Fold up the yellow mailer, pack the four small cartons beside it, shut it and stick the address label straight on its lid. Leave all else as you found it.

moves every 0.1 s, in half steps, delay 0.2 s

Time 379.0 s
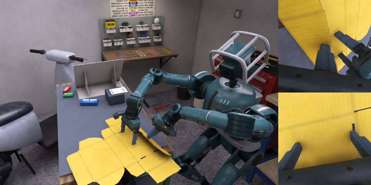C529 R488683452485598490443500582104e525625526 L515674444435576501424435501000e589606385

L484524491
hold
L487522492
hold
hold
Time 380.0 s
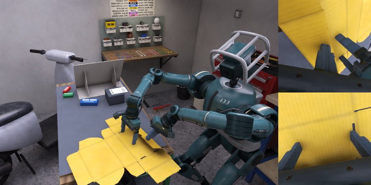C529 R488683452485598490443500582104e525625526 L514676443436576500424436501000e588607385

hold
hold
hold
hold
hold
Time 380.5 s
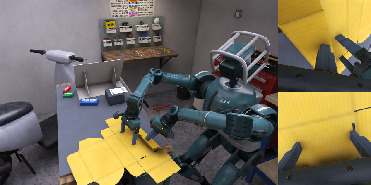C529 R488683452485598490443500582104e525625526 L513676443436577500423436501000e588607385

hold
hold
hold
hold
hold
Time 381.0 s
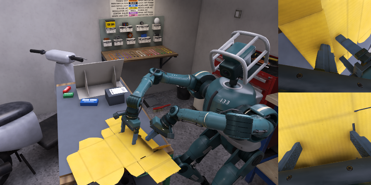C529 R488683452485598490443500582104e525625526 L513677443436577500423436501000e588607385

hold
hold
hold
L497500499
L503492503499500503500
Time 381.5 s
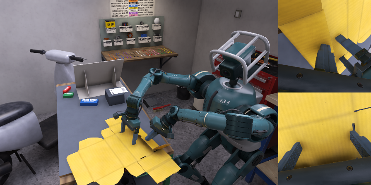C529 R488683452485598490443500582104e525625526 L513677443436577500423436501000e588607385

L512482509500500506500
L521476516501500508500
L528478520501500508500
L532484523501500508500
L532490524499500509500
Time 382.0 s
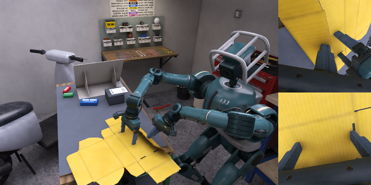C529 R488683452485598490443500582104e525625526 L517672445432574500426432501000e590604385

L532496524500500511500e498488513
L532504524502500510500
L532510523501500508500
L523512517500500506500
L515512512499500504500
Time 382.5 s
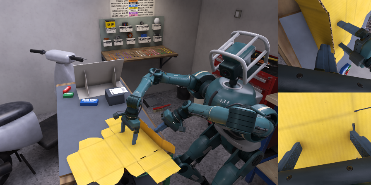C529 R488683452485598490443500582104e525625526 L526670452426567500433426500000e589602388

hold
L503504501
L500502500
hold
L500498500
